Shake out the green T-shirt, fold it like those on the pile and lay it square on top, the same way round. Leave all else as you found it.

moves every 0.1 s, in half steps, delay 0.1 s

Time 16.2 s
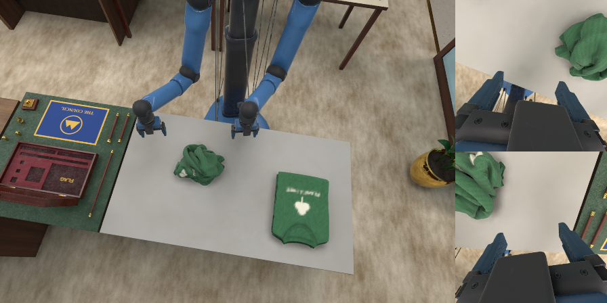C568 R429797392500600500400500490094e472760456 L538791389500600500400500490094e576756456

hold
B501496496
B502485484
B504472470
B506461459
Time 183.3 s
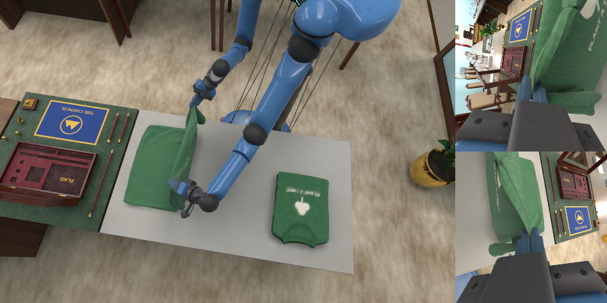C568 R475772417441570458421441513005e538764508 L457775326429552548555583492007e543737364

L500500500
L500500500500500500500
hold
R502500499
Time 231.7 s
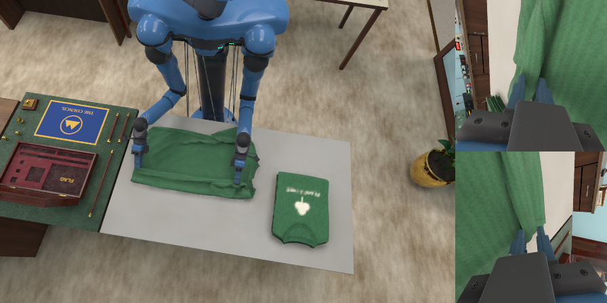C568 R402842368488563424490423437022e451821479 L532842348488563424510577563022e550822471

R504482532517500497500 L503482530517500497500
R503478526520500498500 L504480528519500496500
R504476523520500498500 L505476525519500496500
R504472523520500495500 L503472521521500497500
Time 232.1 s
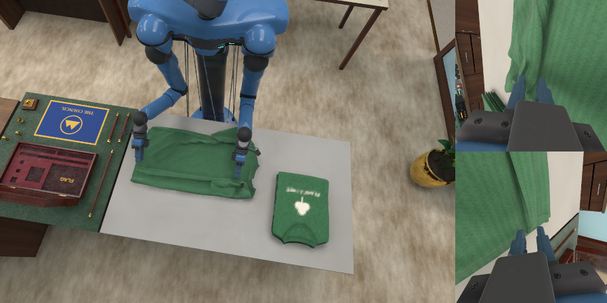C568 R403838374489571431489430430022e450822478 L533838354489571431511570570022e550822470

R502468520520500495500 L504468519521500497500
R502470515520500498500 L503468514519500496500
R503470510517500497500 L500470509517500497500
R500476504512500498500 L500476504512500498500
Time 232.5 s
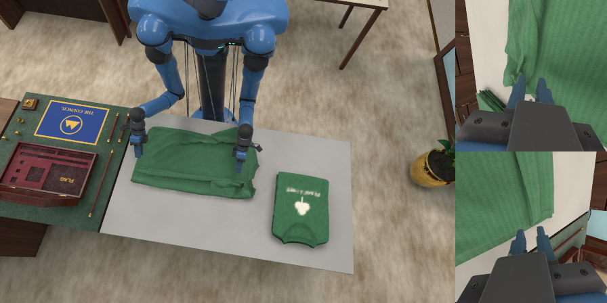C568 R403831379490582443487443419022e445823470 L534831359491582443513558581022e548823459

R499482503509500500500 L501482502508500498500
L501490502504500500500
hold
hold
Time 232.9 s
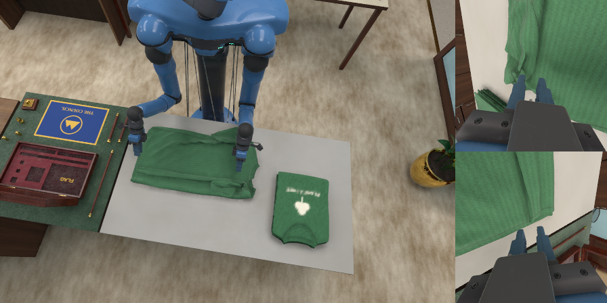C568 R403828379491585448487447416022e443823467 L534828359492585448514553584022e548823455

hold
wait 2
R501500497 L499500498
hold
hold
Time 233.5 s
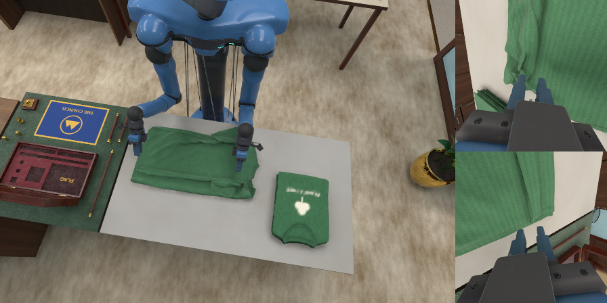C568 R404828379491585448486447416022e442823466 L534828359491585448513553584022e548823455

L500500500
hold
R499500498500500500478 L499500498
R499504489 L496502489
R496508477 L492504477
R494514462 L484508461
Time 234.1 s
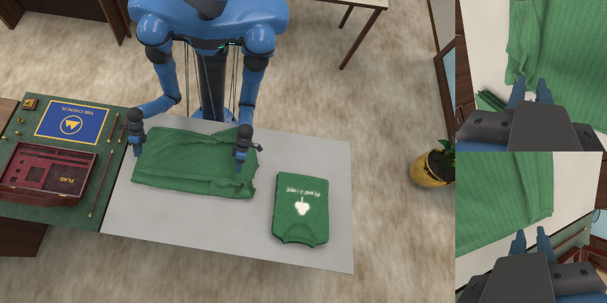C568 R403829376491585448486447416021e441823465 L533828357491585448513553584022e548823453

R493520451 L479508447
R491520448 L477510444
R491520448 L477512444
R495518455502500499500 L479510450
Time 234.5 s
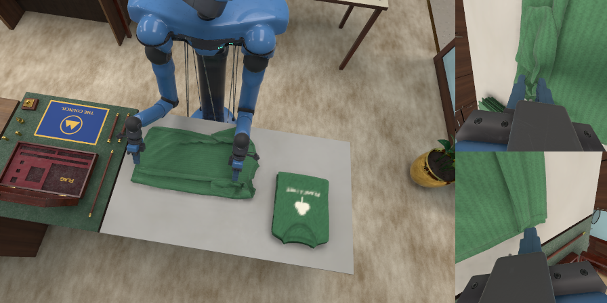C568 R401834365491585448486447416000e438823457 L528831344491585448513553584022e546823442

R495516464503500498500 L482510460502500499500
R496512472511500499500 L486512471509500500500
R498512480517500497500 L488510479517500497500
R499510482520500495500 L490508483521500497500
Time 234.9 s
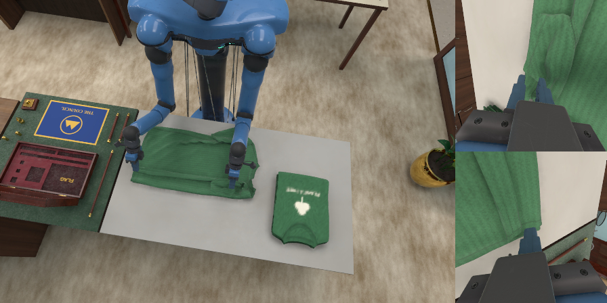C568 R401837358492589455486454412000e434822449 L525834337493588454514547587022e543821432

R497508483523500496500 L491508484523500496500
R498506485521500497500 L492510486523500496500
R500506488520500495500 L491508489523500496500
R500506491521500497500 L492508491523500496500
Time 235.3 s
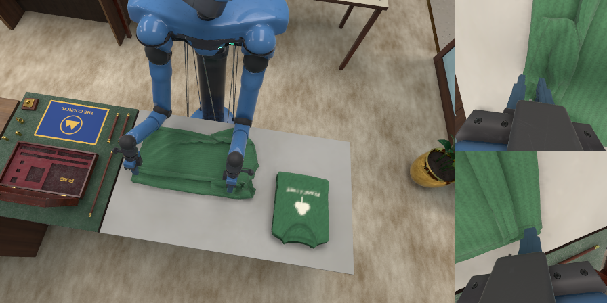C568 R400839355495595471484470406000e430819438 L523836334495595471515530594022e540816421

R500504491521500497500 L492508491521500497500
R500506491520500495500 L494510494521500497500
R499508494520500495500 L495512496523500496500
R498512497520500498500 L496514498523500496500
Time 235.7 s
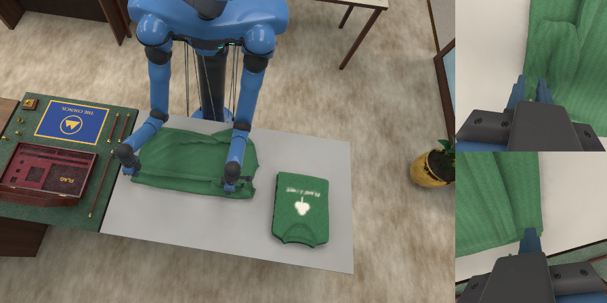C568 R400840353498599487484486402000e427816429 L521838332498599488516513598022e538812411

R498512497512500498500 L496516498520500495500
R501514497508500498500 L499522498514500497500
R500520500506500499500 L500528500509500500500
R500524500504500500500 L501530502
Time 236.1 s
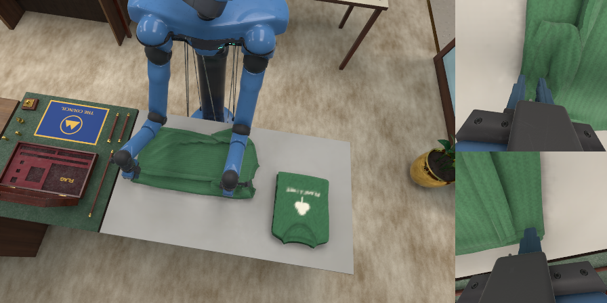C568 R400844352499600494484494402000e426814426 L521843332500600499516501599022e537809407

R500524500 L501526502
R501514502 L500516500
hold
hold
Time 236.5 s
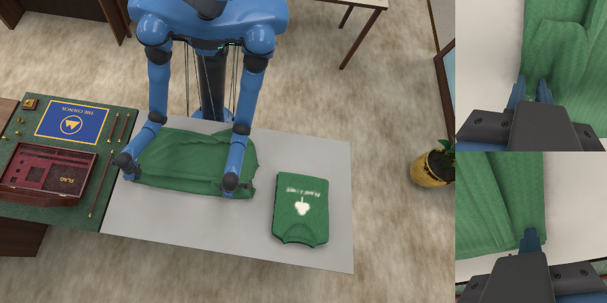C568 R400848352500600496484495401000e427815426 L521847332500600500516500599022e537809407

R500500500
hold
L500502500
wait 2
L500502500
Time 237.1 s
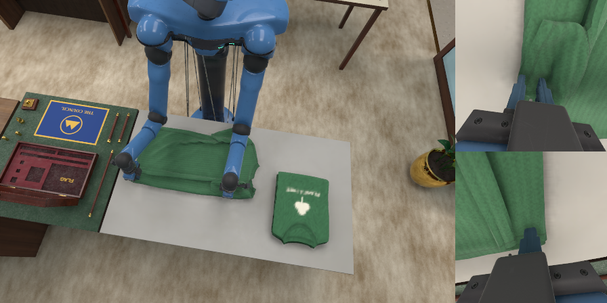C568 R400848352500600495484495401000e427815426 L521847332500600500516500599022e537809407

L500504500
L501504502
L501504502
L500504500
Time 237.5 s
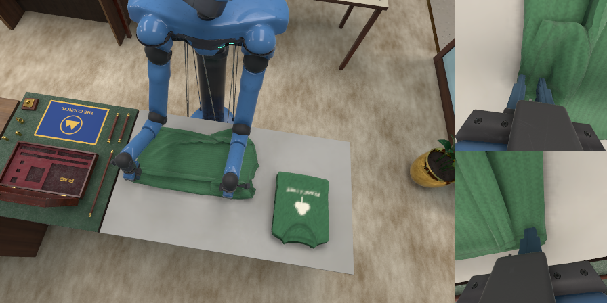C568 R400848352500600495484495401000e427815426 L521848332500600500516500599022e538809407

hold
L500504500
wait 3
L500504500502500499490
L500504500502500499490
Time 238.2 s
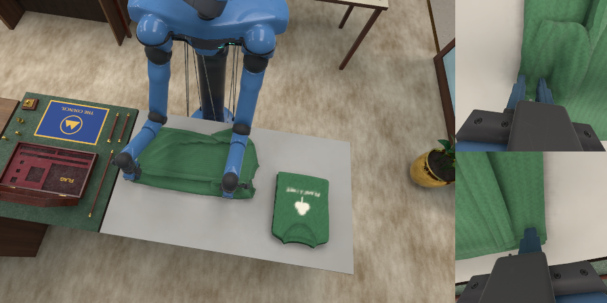C568 R400848352500600495484495401000e427815426 L521848332500600500516500599022e538809407

L501504502500500500490
L501504502500500500493
L500506500500500500494
L500506500500500500494
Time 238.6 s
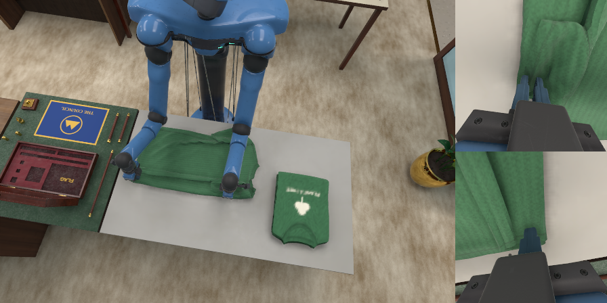C568 R400848352500600495484495401000e427815426 L521849332500600500516500599012e537809407

L500504500500500500494
hold
L500506500
hold
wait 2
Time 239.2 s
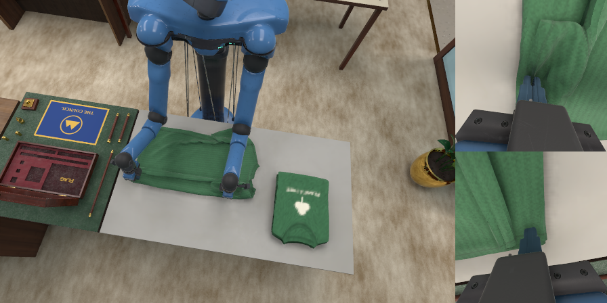C568 R400848352500600495484495401000e427815426 L521849332500600500516500599004e538809407

hold
hold
hold
L500504500
hold
hold
hold
L500506500
hold
L500504500
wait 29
L500506500
hold
L500504500
hold
hold
hold
hold
hold
L500504500
hold
hold
hold
hold
L501498502498500501500
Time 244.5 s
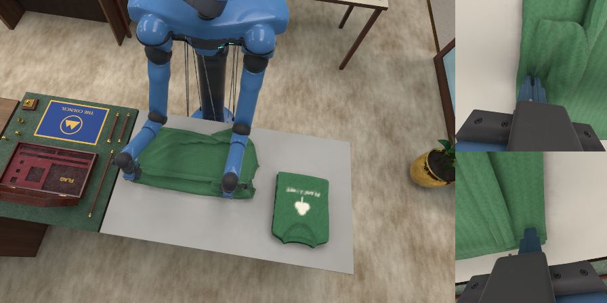C568 R400848352500600495484495401000e427815426 L521848332500600500516500599004e537809407

L502496503496500500500
L503492505493500499495
L501486506493500499500
L500482509491500500500
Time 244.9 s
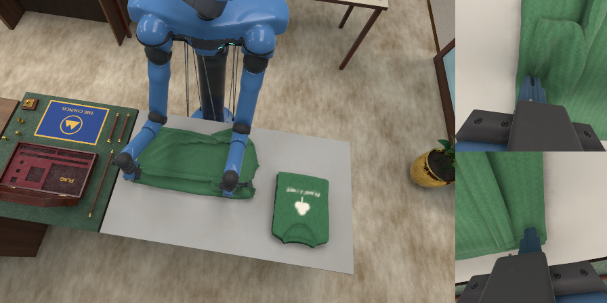C568 R400848352500600495484495401000e427815426 L521846333500600496516504599002e538811410

L500478509489500501500
L502480508490500503500
L501482506492500502500
L500486504494500501500
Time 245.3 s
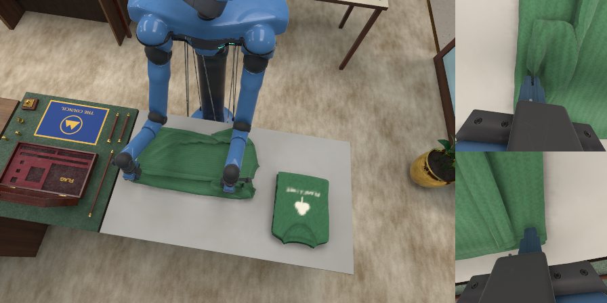C568 R400848352500600495484495401000e427815426 L522842335498599488516512598002e539813414

L500492504496500500500
L501496502
hold
hold
hold
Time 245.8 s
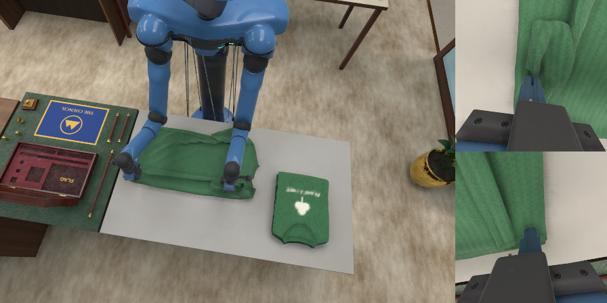C568 R400848352500600495484495401000e427815426 L522841335498599486516514598002e539814415

R501500502498500501500 L501496502497500499500
R501498506 L500490504494500501500
R502498512496500500500 L500486509490500503500
R503500517494500501500 L501484513488500502500
R503500517492500502500 L500482516485500502500
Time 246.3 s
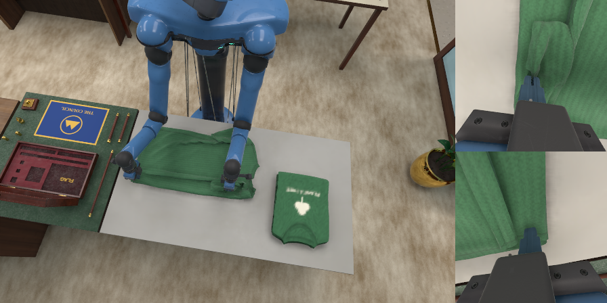C568 R400848354499600493484493402000e428816430 L522839336497598481516519597002e540816419

R503500517492500502500 L501482518483500503500
R504500519492498502500 L503484517483500503500
R504498519492498502500 L502488520483500503500
R502500520493500499500 L503492521483500503500
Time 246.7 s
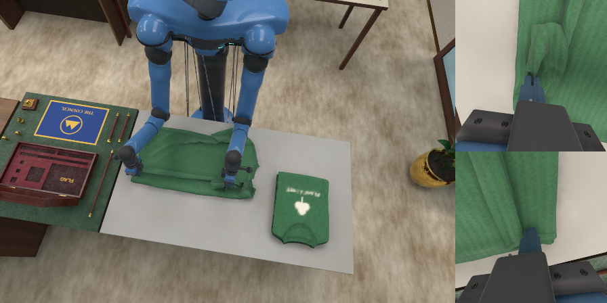C568 R401848358497599487484487402000e429818434 L522835340495595470515530594002e541818425

R501500518493500499500 L503494521483500503500
R503500517492500502500 L501496522483500503500
R504500516492500502500 L502498524481500504500
R503498517492500502500 L504500528481502504500
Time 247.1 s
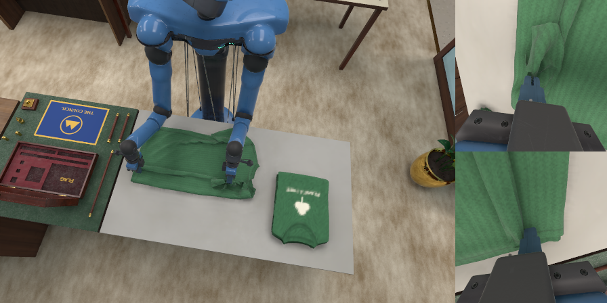C568 R402848362497598481485481403000e432821442 L522834345493590456514544588002e544822439

R503498517494500501500 L505502529483502503500
R503500517493500499500 L504502528483500503500
R503500517491500500500 L501504527483500503500
R503500517492500502500 L501506527483500503500
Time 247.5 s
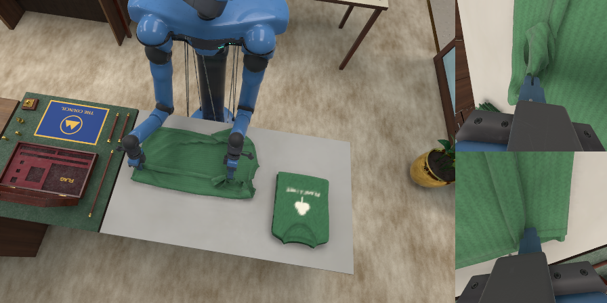C568 R402847366496597475485475404000e434822449 L523834351491583445514556582002e547823453

R503498517492500502500 L503506526481500504500
R503500517491500500500 L503510526481500504500
R503500517493500499500 L502514524483500503500
R503498517494500501500 L502518520483500503500
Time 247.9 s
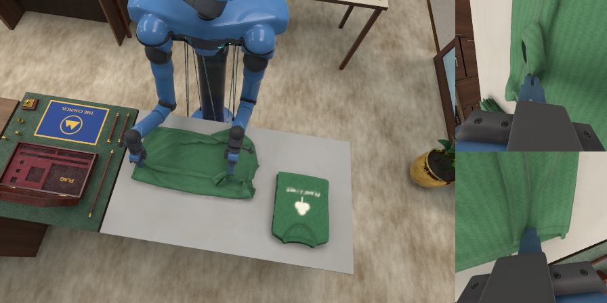C568 R403847369495595469485468406000e437823455 L524836357489574434513567573002e552822468

R503500514494500501500 L503520517486500503500
R501500511494500501500 L501516513489500501500
L500510509493500499500
R501500502 L500504504496500500500
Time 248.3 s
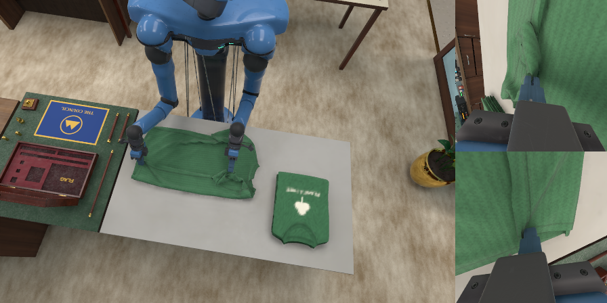C568 R403847372494593465485464408000e439823459 L524840360488568427512574567002e555820477

hold
L500500500
hold
hold
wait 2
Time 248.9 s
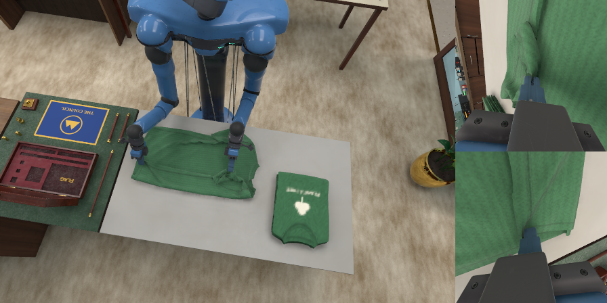C568 R403847372494593465485464408000e439823460 L524840361488567426511574566002e555820478

R499500503
hold
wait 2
R500494500498500501500 L502500503
R500488500 L502500508498500501500
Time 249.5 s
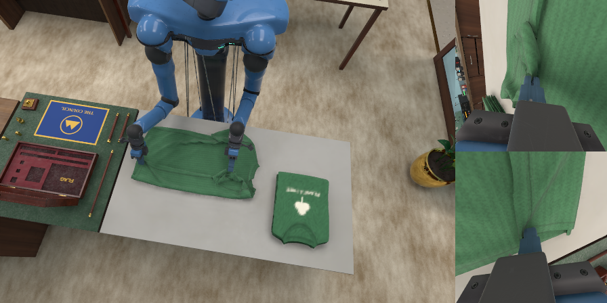C568 R403847373494593464486464408000e439823460 L524840361488567427512574566002e555820478

R501484502496502500500 L504502511495500503500
R501478502 L504502516494500501500
R502474503496500500500 L506502519492498502500
R500474504496500500500 L507504521492498502500
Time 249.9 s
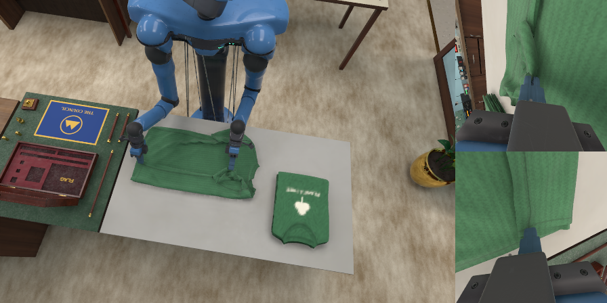C568 R403842373494592461485461409000e439823460 L525841364488563424510577563002e557818484

R500474504 L507506521494500501500
R500472504498500501500 L507504521494500501500
R501474506496500500500 L508504518494500501500
R502478508 L507506517494500501500
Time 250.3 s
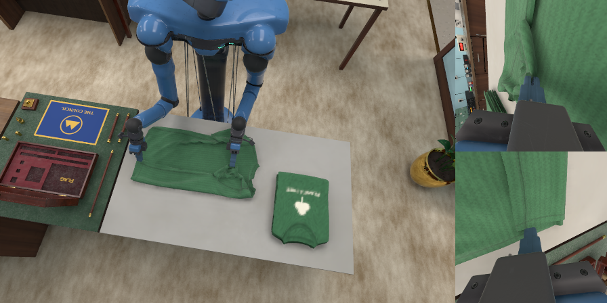C568 R404837374493591459485458410000e439823460 L527842369487560421509580559002e560815491

R502484508 L505504513496500500500
R500488504498500501500 L504502507
L502502503498500501500
hold
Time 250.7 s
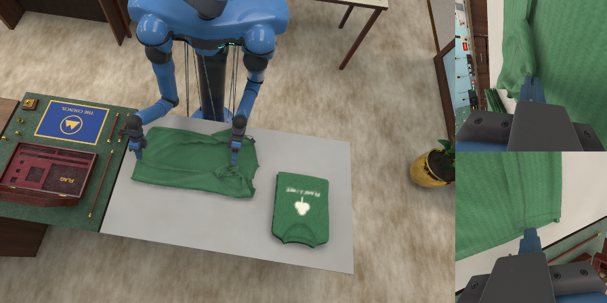C568 R404834375493590458485457411000e439823460 L528843371487558419509582557002e561814494

hold
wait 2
L501502493
L499506487502500499500
L498508485
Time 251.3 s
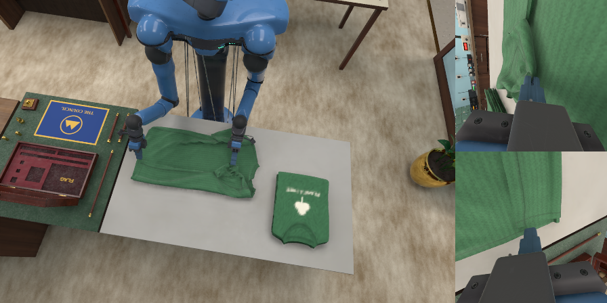C568 R404834375493590458485457411000e439823460 L528843370487558419509582557002e560814493

L498506485502502499500
L500504491
hold
hold
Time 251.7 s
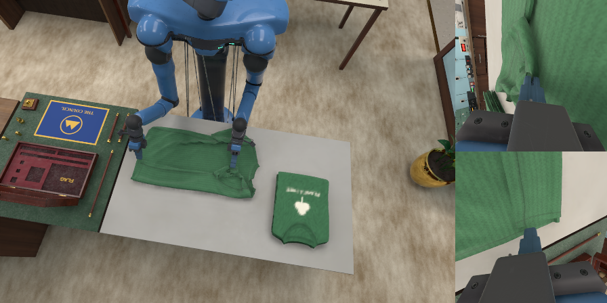C568 R404834375493590458485457411000e439823460 L527845367486559420510581558002e559815491

L500498500
hold
hold
L500500500500500500514
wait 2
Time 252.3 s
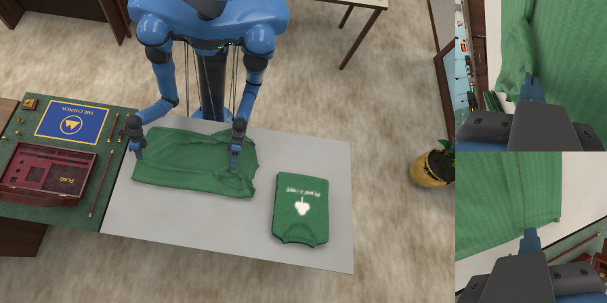C568 R404834375493590458485457411000e439823460 L527845367486559420510581558002e559815491

hold
hold
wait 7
L501498502
L502496508502498499500
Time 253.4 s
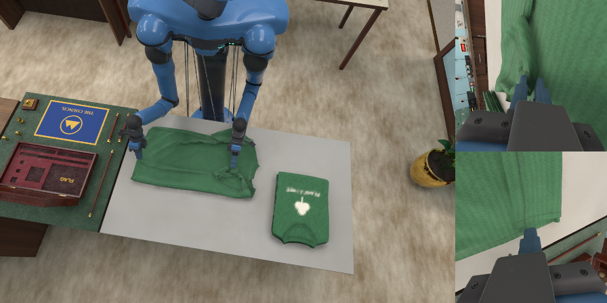C568 R404834375493590458485457411000e439823460 L528845367486559420510581558016e559815491

L503494514
L505488520502500499500
L507482524503500498500
L507478517508500498500
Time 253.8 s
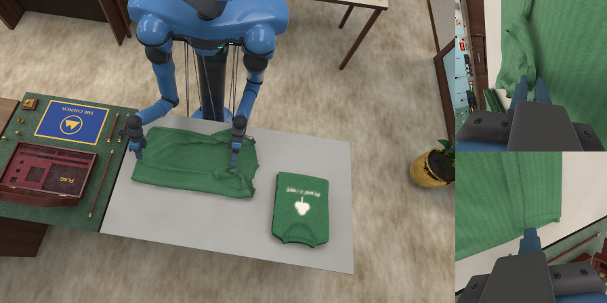C568 R404834375493590458485457411000e439823460 L529842372488560421510580560016e560814494

L506476506512500498500
L505472497515500498500
L507470496515500498500
L505468497515500498500
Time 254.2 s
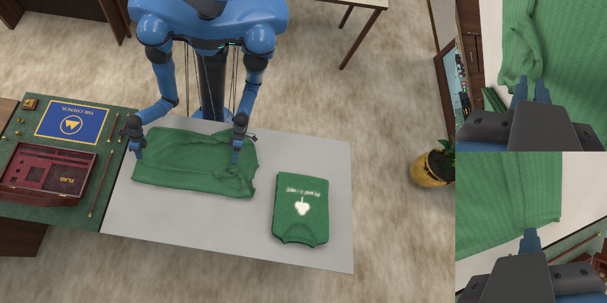C568 R404834375493590458485457411000e439823460 L530836372489568428511573568016e557816489

L505470497512500498500
L504476495510500497500
L504482495506500499500
hold
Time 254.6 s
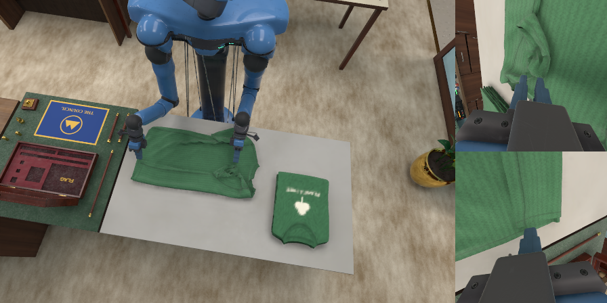C568 R404834375493590458485457411000e439823460 L531830371490574433513567573016e554819482

hold
L500500500502500499500
hold
hold
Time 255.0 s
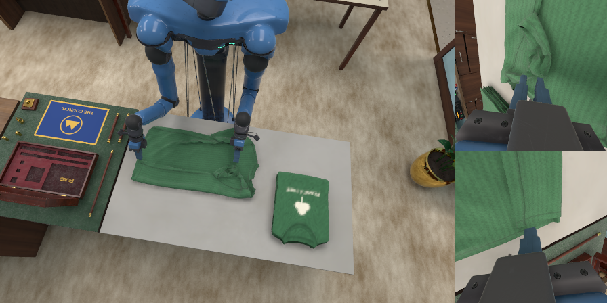C568 R404834375493590458485457411000e439823460 L531830371490575434513567573016e554820481

B499499499
B494496490
B485490476
B479485467
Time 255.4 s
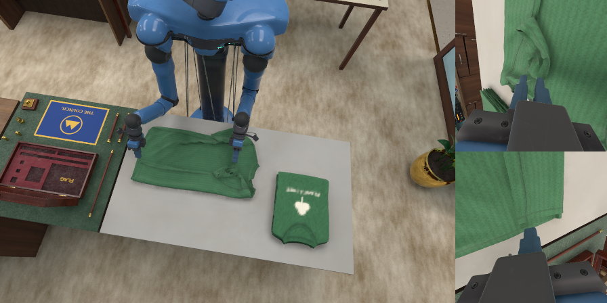C568 R399834381491591459482458411000e437823465 L526831372487575435515566573016e552820482

B480486469
B488492482
hold
hold
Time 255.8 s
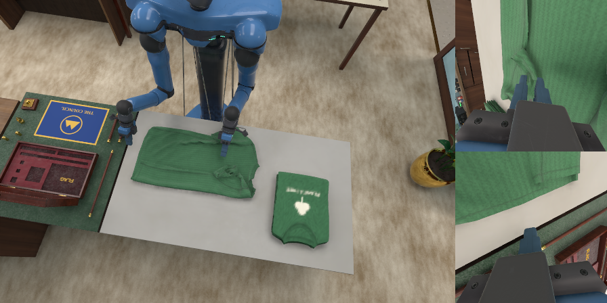C568 R388834395489590458476457413000e432823475 L515830379484574435520567572016e549819485

hold
hold
hold
hold
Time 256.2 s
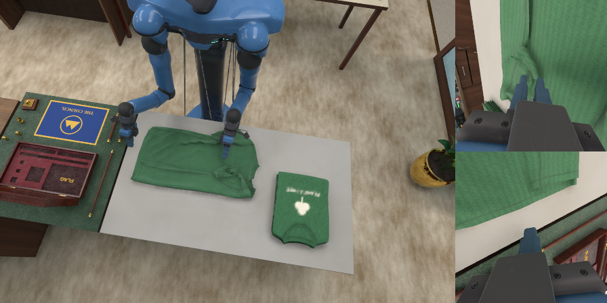C568 R389834394489590459476457413000e433823475 L516830377484574435520567572016e549820484

hold
hold
hold
hold
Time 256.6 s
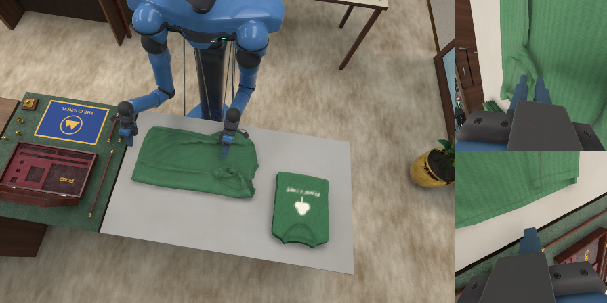C568 R389834393489590459477457413000e432823475 L516830377484575435520567572016e549820484

hold
hold
Re503490505 Le503488505
hold
